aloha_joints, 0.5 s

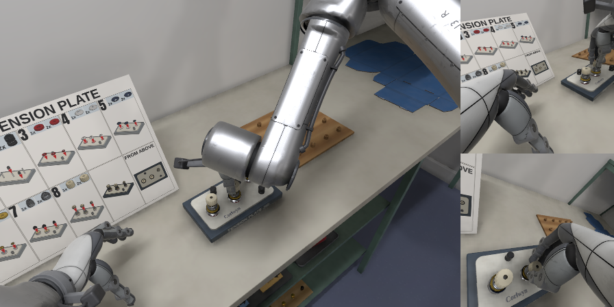R joints 110 44 -117 134 71 -83 162, 542 -140 77, 1 0 -100, 64 -77 0, 15, tips 16 34 134, 26 63 135, 7 67 136, -11 46 60. L joints 62 75 -72 117 -107 26 -133, 533 128 78, -6 -46 -89, -91 40 -15, 104, tips 9 10 133, 25 -112 135, 6 -113 135, -11 -113 131. Torso joints 681. Base. Camera 189 160 601, 56 -47 -68, -67 -74 -4
[1.091, 1.307, -1.257, 2.048, -1.859, 0.453, -2.325, 1.00, 0.009, 0.010, 0.133, 0.025, -0.112, 0.135, 0.006, -0.113, 0.135, -0.011, -0.113, 0.131, 1.915, 0.770, -2.050, 2.335, 1.233, -1.450, 2.835, 0.15, 0.016, 0.034, 0.134, 0.026, 0.063, 0.135, 0.007, 0.067, 0.136, -0.011, 0.046, 0.060, 0.681, 0.000, 0.000, 0.000]

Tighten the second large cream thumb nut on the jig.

[1.091, 1.307, -1.257, 2.049, -1.862, 0.455, -2.323, 1.00, 0.009, 0.010, 0.133, 0.025, -0.112, 0.135, 0.006, -0.113, 0.135, -0.011, -0.113, 0.131, 1.915, 0.773, -2.049, 2.339, 1.241, -1.452, 2.839, 0.17, 0.016, 0.033, 0.134, 0.026, 0.064, 0.135, 0.007, 0.068, 0.136, -0.011, 0.046, 0.060, 0.681, 0.000, 0.000, 0.000]
